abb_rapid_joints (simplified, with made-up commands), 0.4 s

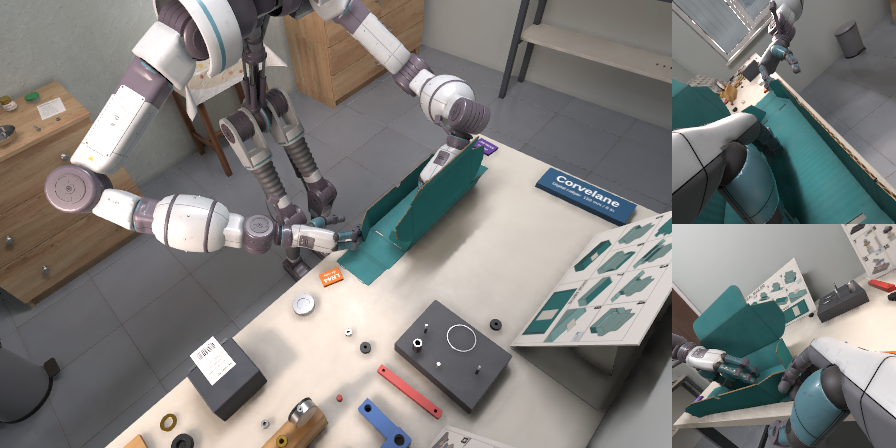R joints 13 67 -33 117 141 -8 -19, 509 -191 38, 3 92 -40, 100 -3 1, 42, tips 21 27 153, 30 88 154, 6 89 154. L joints 49 28 -35 101 68 -80 -57, 639 49 20, 15 -4 -99, 8 100 -3, 113, tips 19 8 153, 27 -123 154, 6 -128 154. Torso joints 511. Base. Camera 1032 -675 907, -49 41 -77, 73 67 -10
T_ROB_R: MoveAbsJ [13.4,66.5,-32.7,117.3,141.0,-7.9,-18.9], v10, fine, tool0;
T_ROB_R: g_MoveTo 41.7;
T_ROB_R: Set_thumb [21.2,26.7,153.5];
T_ROB_R: Set_index [29.9,88.5,154.3];
T_ROB_R: Set_middle [5.9,89.2,154.4];
T_ROB_L: MoveAbsJ [48.7,27.7,-34.8,100.7,68.2,-80.2,-57.0], v10, fine, tool0;
T_ROB_L: g_MoveTo 113.5;
T_ROB_L: Set_thumb [18.6,8.4,152.7];
T_ROB_L: Set_index [27.4,-123.1,154.3];
T_ROB_L: Set_middle [5.8,-127.9,154.2];
Set_torso [511.1];
Set_base [0.0,0.0,0.0];

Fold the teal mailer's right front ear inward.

T_ROB_R: MoveAbsJ [31.4,65.8,-50.3,115.3,140.9,-2.9,-15.5], v200, fine, tool0;
T_ROB_R: g_MoveTo 42.5;
T_ROB_R: Set_thumb [21.5,27.2,153.1];
T_ROB_R: Set_index [29.9,90.4,155.2];
T_ROB_R: Set_middle [6.0,89.1,153.8];
T_ROB_L: MoveAbsJ [48.5,27.4,-35.9,99.6,66.8,-80.0,-57.4], v30, fine, tool0;
T_ROB_L: g_MoveTo 111.8;
T_ROB_L: Set_thumb [21.7,7.3,153.2];
T_ROB_L: Set_index [30.0,-123.0,154.6];
T_ROB_L: Set_middle [5.7,-127.4,154.5];
Set_base [0.1,0.1,0.0];
